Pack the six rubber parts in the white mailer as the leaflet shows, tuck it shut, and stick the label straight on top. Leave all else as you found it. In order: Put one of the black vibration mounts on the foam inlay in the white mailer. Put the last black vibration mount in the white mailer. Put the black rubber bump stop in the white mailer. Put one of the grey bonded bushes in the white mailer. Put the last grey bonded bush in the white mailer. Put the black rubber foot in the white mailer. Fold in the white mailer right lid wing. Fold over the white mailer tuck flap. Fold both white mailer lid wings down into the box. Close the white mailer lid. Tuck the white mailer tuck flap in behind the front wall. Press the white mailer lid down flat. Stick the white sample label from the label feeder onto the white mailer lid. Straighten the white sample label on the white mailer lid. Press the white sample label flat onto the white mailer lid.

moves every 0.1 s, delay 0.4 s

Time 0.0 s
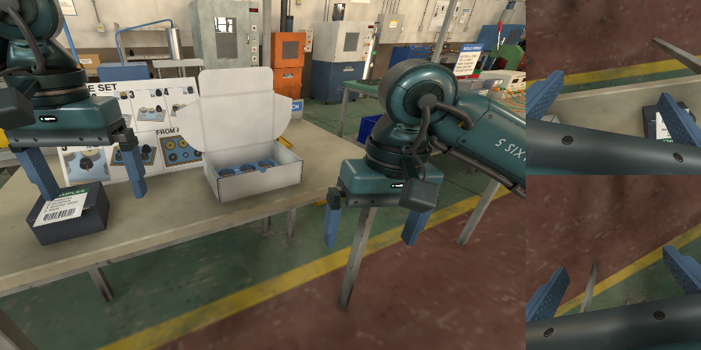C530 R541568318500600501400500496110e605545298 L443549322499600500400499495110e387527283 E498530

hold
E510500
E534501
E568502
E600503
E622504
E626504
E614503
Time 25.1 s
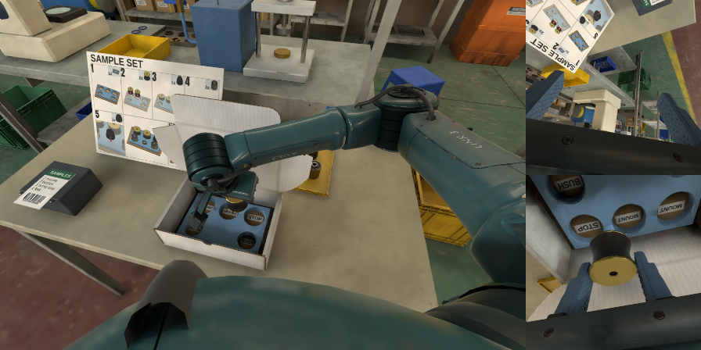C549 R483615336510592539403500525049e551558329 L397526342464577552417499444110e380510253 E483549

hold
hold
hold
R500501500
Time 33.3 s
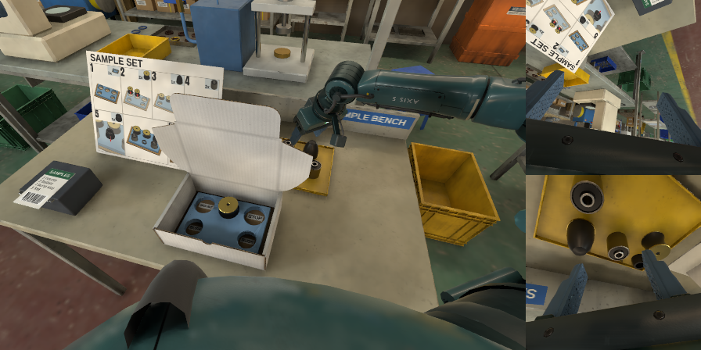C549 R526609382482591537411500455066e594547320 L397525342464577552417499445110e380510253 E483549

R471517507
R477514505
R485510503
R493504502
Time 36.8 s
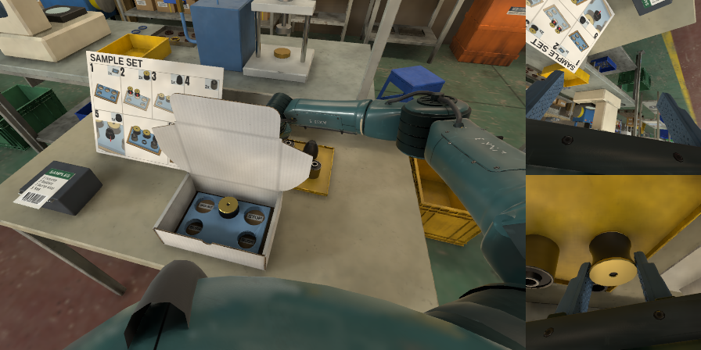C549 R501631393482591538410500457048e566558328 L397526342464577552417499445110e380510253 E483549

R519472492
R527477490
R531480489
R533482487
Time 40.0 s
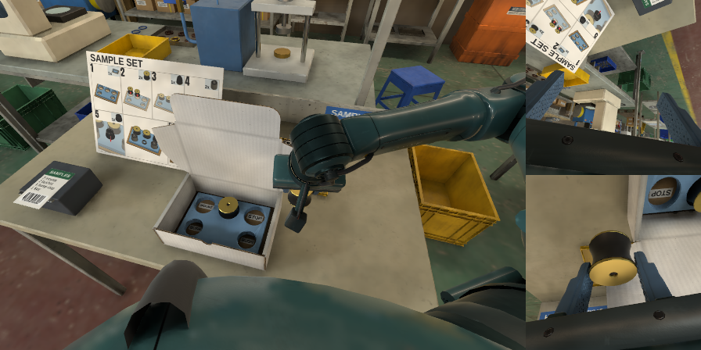C549 R515600328506591542401501513048e584548325 L397526342464577552417499444110e380510253 E483549

R462506507500504501500
R462507508500504501500
R462508509500503500500
R463507511501502500500
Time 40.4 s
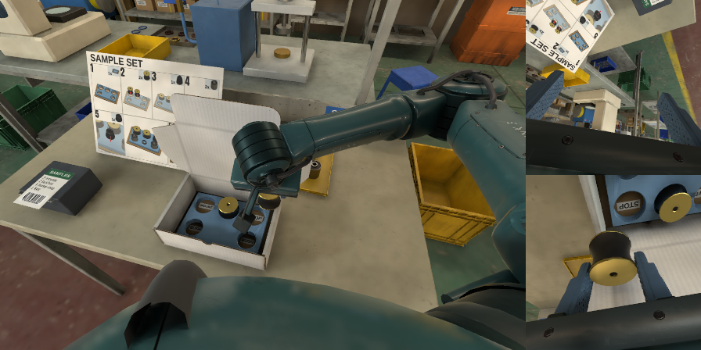C549 R501603330509591541402501519048e566551330 L397526342464577552417499444110e380510253 E483549

R464507512
R464508513
R465509514
R468512514
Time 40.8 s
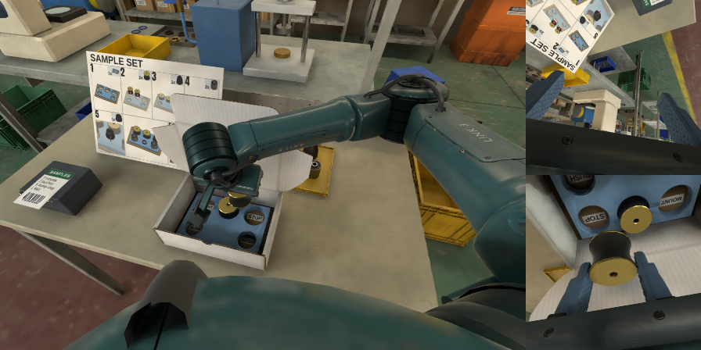C549 R485606333511591540403501524048e549553330 L397526342464577552417499444110e380510253 E483549

R473515513
R482521510
R491525508
R497523506
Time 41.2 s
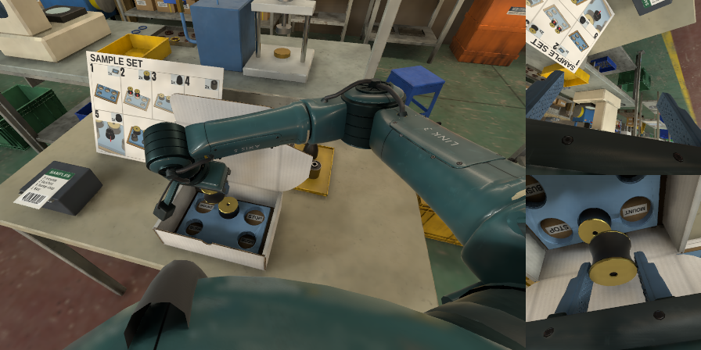C549 R470610339511590541403501525048e536554328 L397526342464577552417499444110e380510253 E483549

R500518504
R500510502
hold
hold
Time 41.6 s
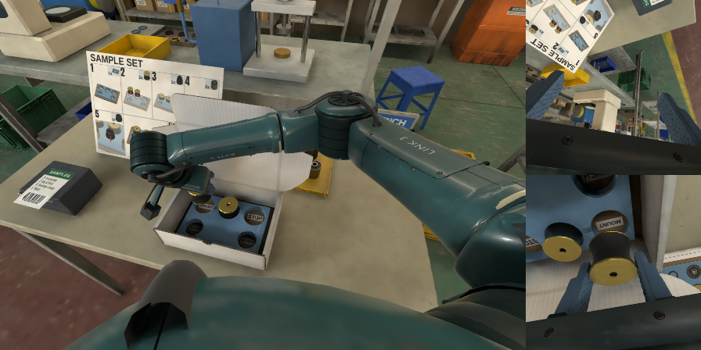C549 R463620343511590541403500525048e531558326 L397526342464577552417499445110e380510253 E483549

hold
R501501499
R501504499
R501507499
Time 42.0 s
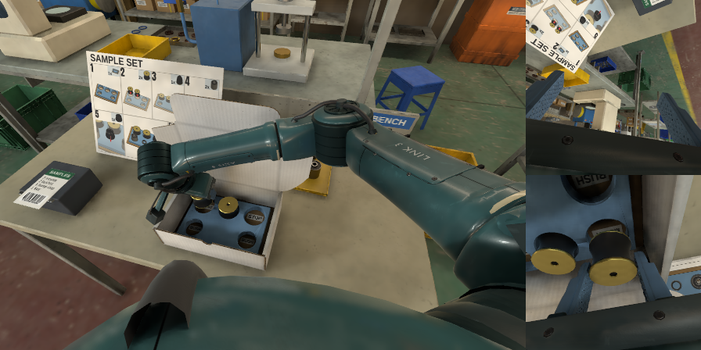C549 R463623344511590541403500525048e531559325 L397526342464577552417499445110e380510253 E483549

R501508499
R500507499
R500506499
R500505500
R500504500
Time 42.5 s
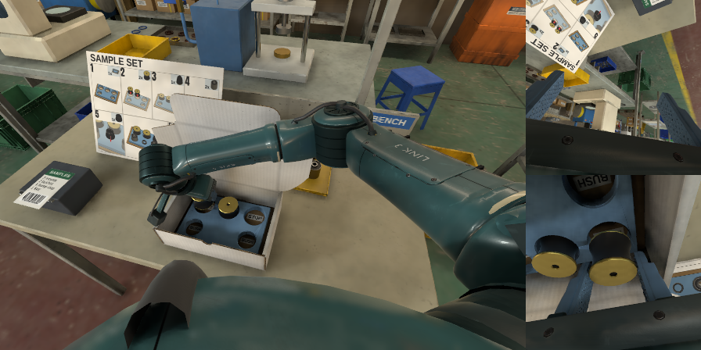C549 R463625343511590541403500525048e531560325 L397526342464577552417499445110e380510253 E483549

R500503500
R500502500
R500502500
R500503500
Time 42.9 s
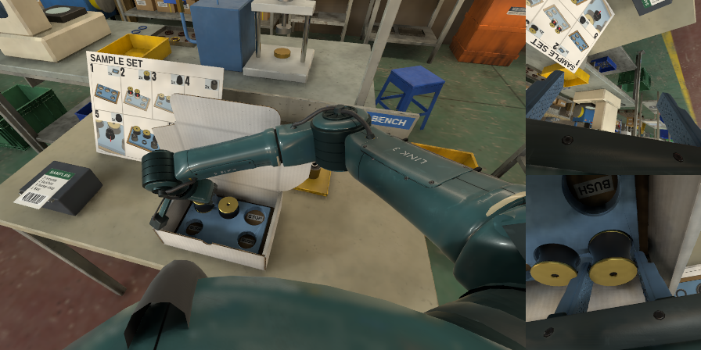C549 R463627343511590541403500525048e531562325 L397526342464577552417499445110e380510253 E483549

R500503500
R500503500
R500503500
R500503500
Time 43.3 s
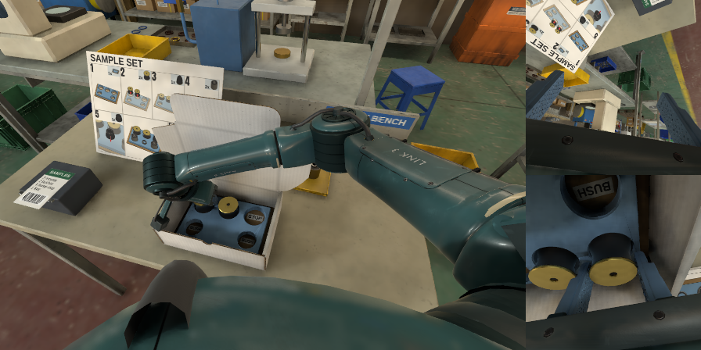C549 R463629343511590541403500525048e531562324 L397526342464577552417499445110e380510253 E483549

R500503499
R500503499
R500503499
hold
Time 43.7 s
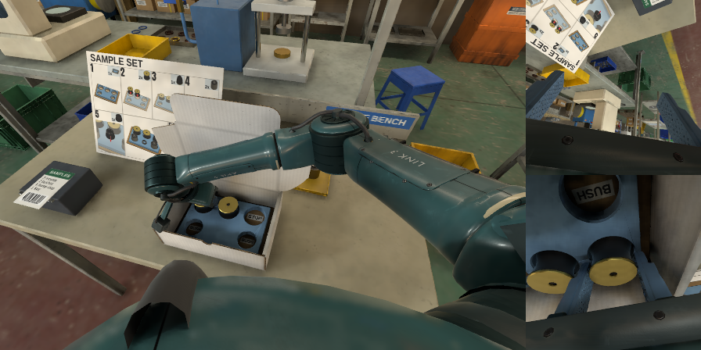C549 R463630343511590541403500525048e531563324 L397526342464577552417499445110e380510253 E483549

hold
R500500500500500500514
R500500500500500500507
hold
hold
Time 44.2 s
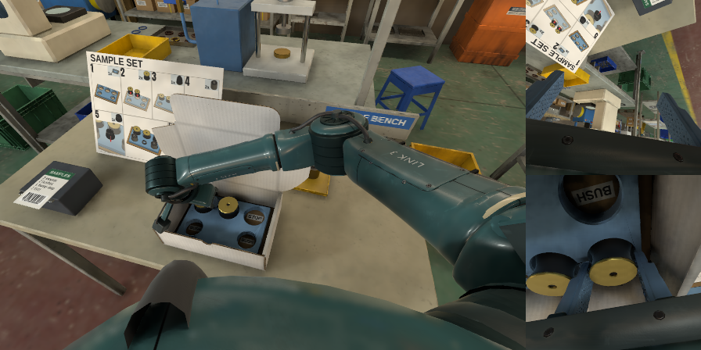C549 R463630343511590541403500525048e530563324 L397526342464577552417499445110e380510253 E483549

R500497500
R499491498
R500483497
R502475495499500500500
R509471493499500500505
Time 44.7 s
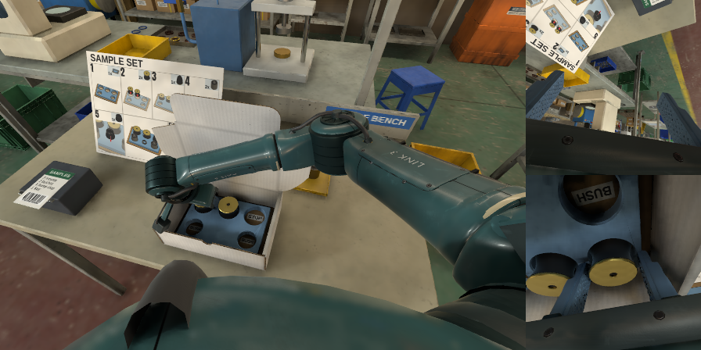C549 R463630343511590541403500525055e531563324 L397526342464577552417499445110e380510253 E483549

R517471490
R525474489
R531477488
R534478488499501500500
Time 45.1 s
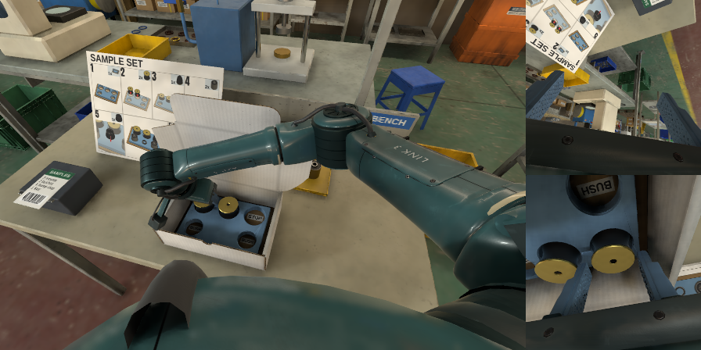C549 R464622341510591541403500525055e533558326 L397526342464577552417499445110e380510253 E483549

R535480487
R537483488499499499500
R538488489499498499504
R539492490499497499503
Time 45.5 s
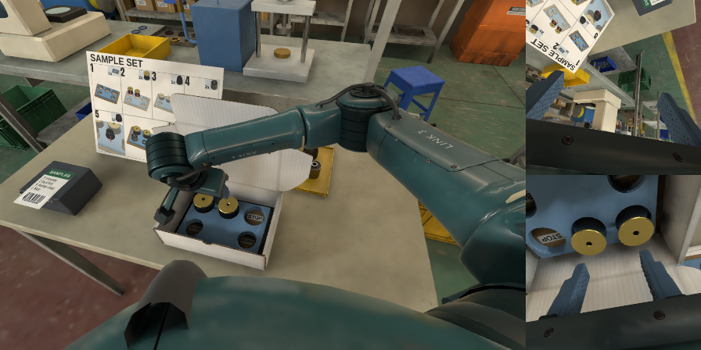C549 R475611337510591541403500525060e545553330 L397526342464577552417499445110e380510253 E483549

R540494491499496500500e542499496
R541495491499496500500
R542495490499496500500
R542494491499495499503
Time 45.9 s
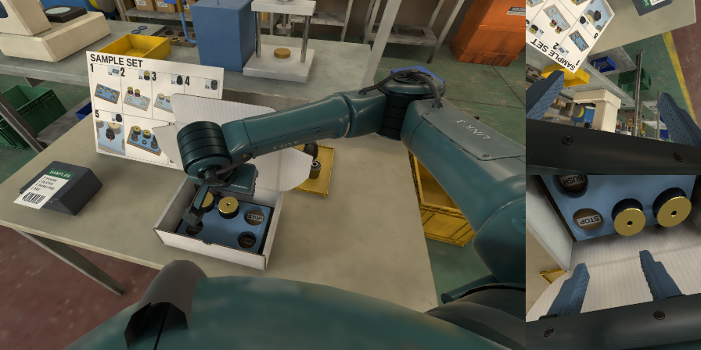C549 R490605332509591540403500523064e560550331 L397526342464577552417499445110e380510253 E483549

R541493495500495499500
R540493500500494499500
R539491504500493500500
R538490507499492500500
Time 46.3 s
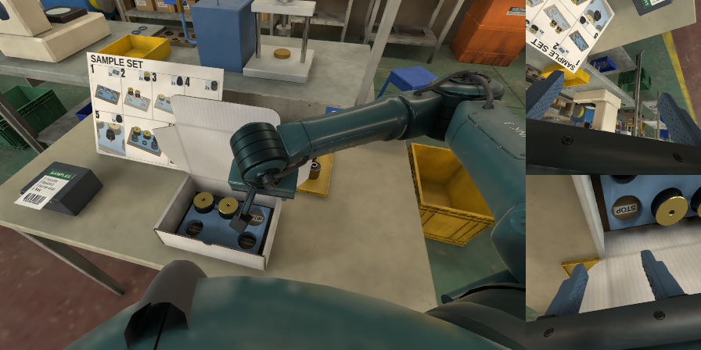C549 R508603328506592539401500516063e579549327 L397526342464577552417499445110e380510253 E483549

R539490509499492500500
R537491513500492500500
R533493518501491500500
R527496524500490500500
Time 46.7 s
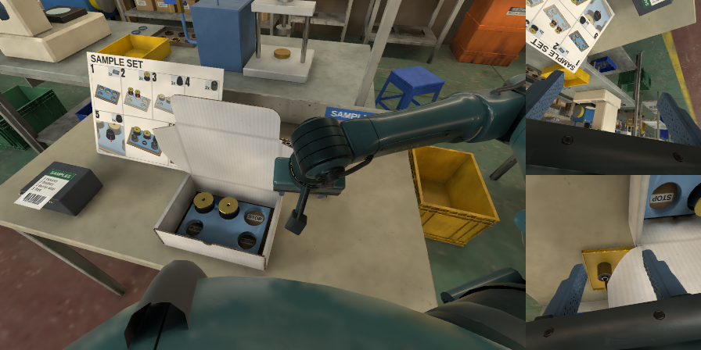C549 R525599328503592540400500507066e600544316 L397526342464578552417499445110e380510253 E483549

R523499531500489499500
R519501536500488499500
R516504539500488500500
R512507539500489500500
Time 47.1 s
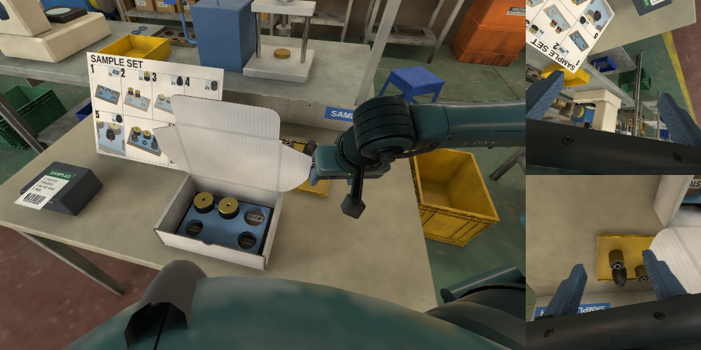C549 R539596334497592540400500494066e616541301 L397526342464577552417499445110e380510253 E483549

R509512538500491500500
R506515538500492500504
R504516539500492500500
R501517538500493500497
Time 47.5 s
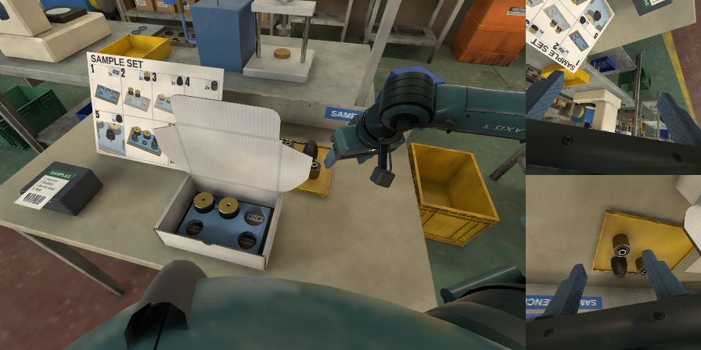C549 R547597350491592538403500477066e619540297 L397526342464577552417499445110e380510253 E483549

R497518535500494500500
R492520533500495500500
R487523531e477506524
R484523529501498500500
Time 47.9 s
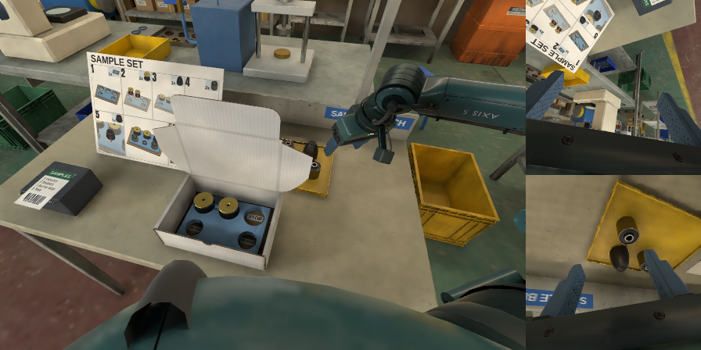C549 R550604368486592536407500464067e615543302 L397526342464577552417499445110e380510253 E483549

R485522527501498499500
R488520522500498500500
R490515518
R493508512500499500500
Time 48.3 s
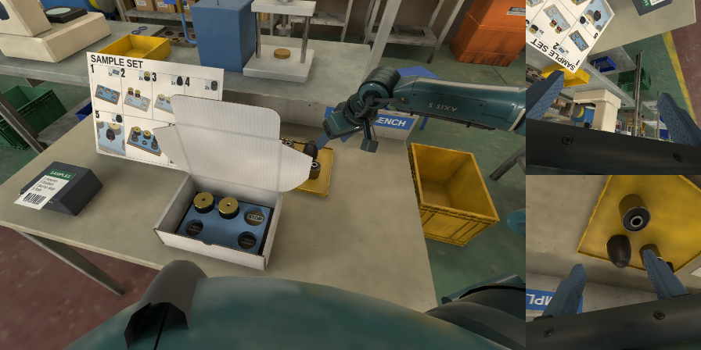C549 R545613381484592535409500459067e606545311 L397526342464577552417499445110e380510253 E483549

R497503505
hold
hold
hold
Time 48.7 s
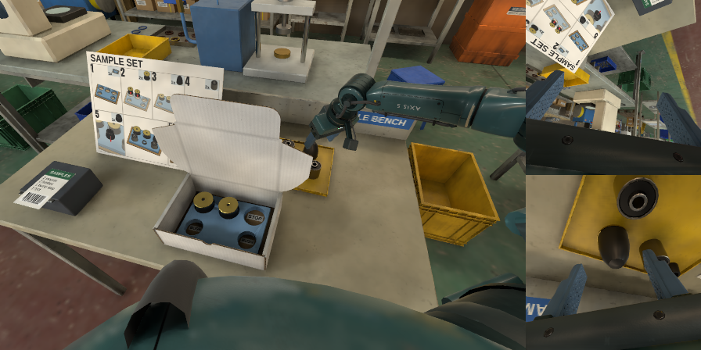C549 R541619389483592535410500457067e598549317 L397526342464577552417499445110e380510253 E483549

R499503500
R498506501
R497510502501500500500
R497513504501500500503
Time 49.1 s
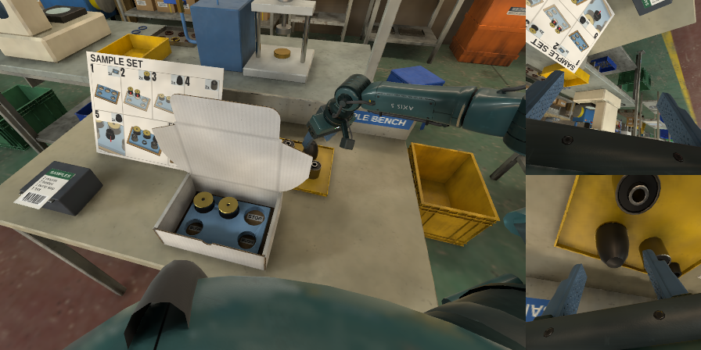C549 R541619389483592535410500457067e598549317 L397526342464577552417499445110e380510253 E483549

R497515504
R497516504500500500496
R498515504
R497514504
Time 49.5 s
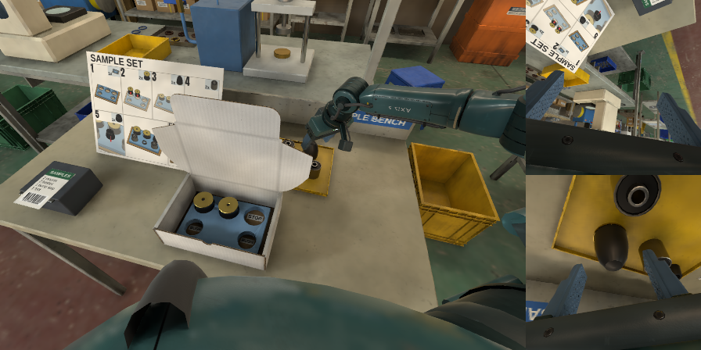C549 R540623390483592536410500457069e596551318 L397526342464577552417499445110e380510253 E483549

R498510503501500500500
R499507502
R499504501
hold
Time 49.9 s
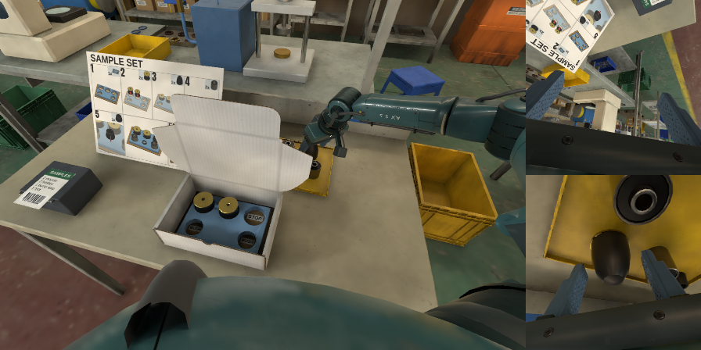C549 R539629392483592536410500457065e593554319 L397526342464577552417499445110e380510253 E483549

hold
hold
R500500500500500500471
hold
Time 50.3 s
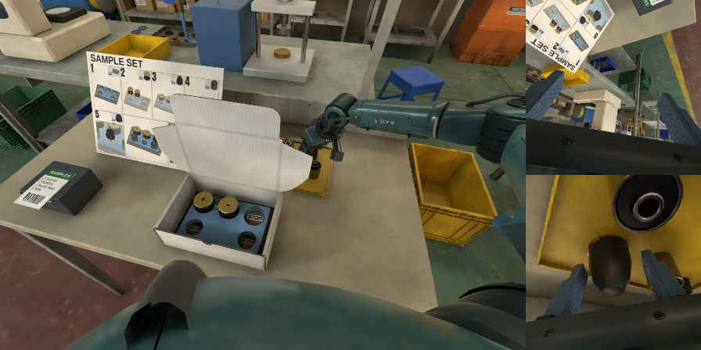C549 R538632393483592536410501457065e592555320 L397526342464577552417499445110e380510253 E483549

hold
hold
hold
hold
hold
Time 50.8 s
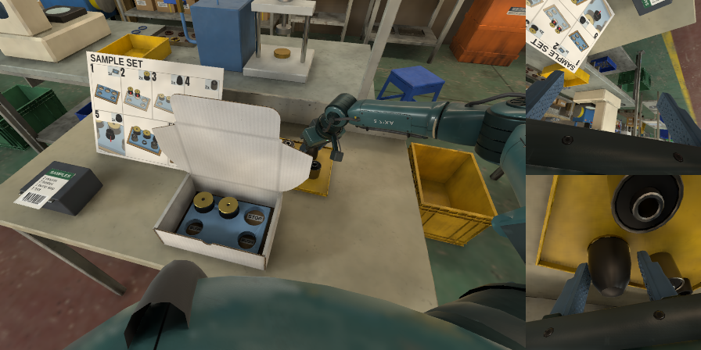C549 R538632393483592536410501457048e592555320 L397526342464577552417499445110e380510253 E483549

hold
R501493499
R501484498
R503475498
R503470496499500501500
R506468490
R507469484499501500500
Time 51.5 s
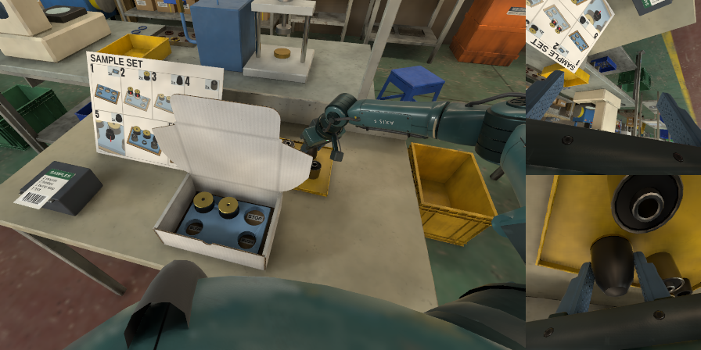C549 R539630392483592536410501457047e593553319 L397526342464578552417499445110e380510253 E483549

R511473478500502500500
R513476474500502500500
R514477472500502500500
R512477471500502500500
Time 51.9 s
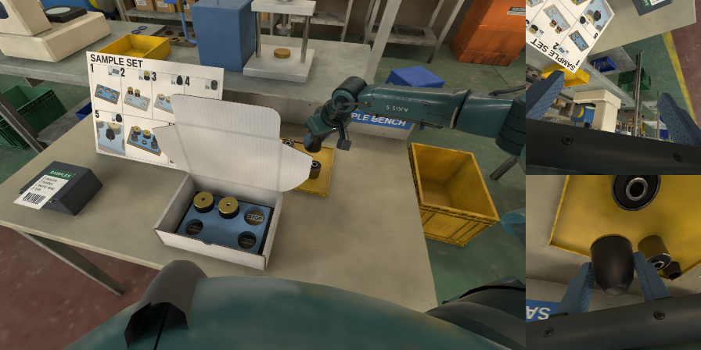C549 R540618389483592536410500457047e600548316 L397526342464578552417499445110e380510253 E483549

R509479470499503500500
R506481468499504500500
R504484466500506500500
R502487465500507500500
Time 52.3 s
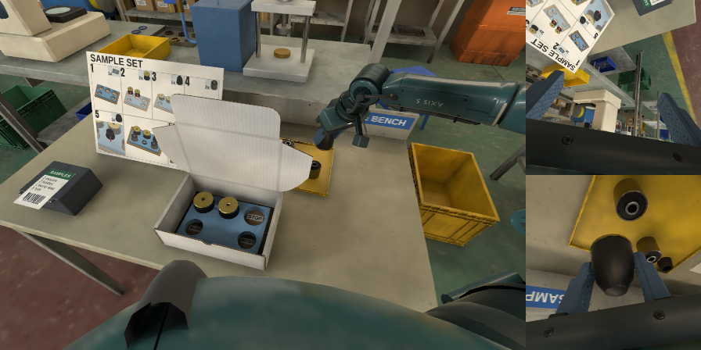C549 R546606377484592537408500460047e610544308 L397526342464577552417499445110e380510253 E483549

R500488464500507500500
R498489463499507500500
R496492463499508500500
R493494463500510500500
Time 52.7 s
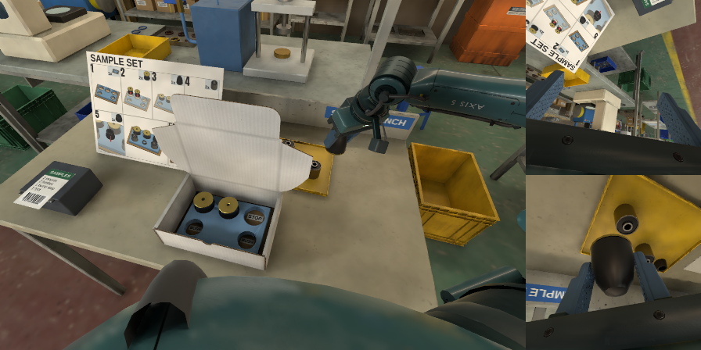C549 R548600364487592538406500467047e616541300 L397526342464578552417499445110e380510253 E483549

R488496464500511500500
R484498466499511500500e493498512
R481500470499510500500
R478502474500510500500
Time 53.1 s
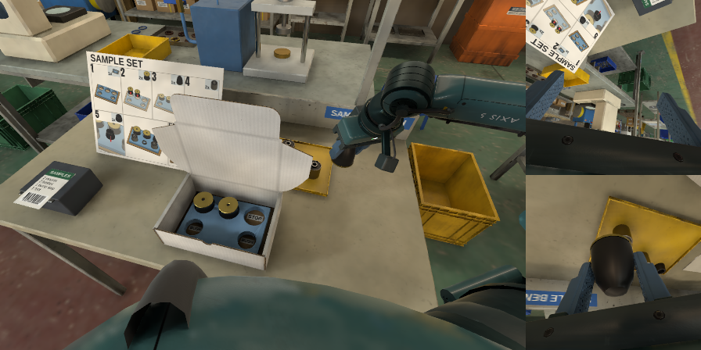C549 R547595347492592539402500480047e619540296 L397526342464577552417499445110e380510253 E483549

R472505480500509500500
R467507486500508500500
R463508489499508500500
R462508489499508500500
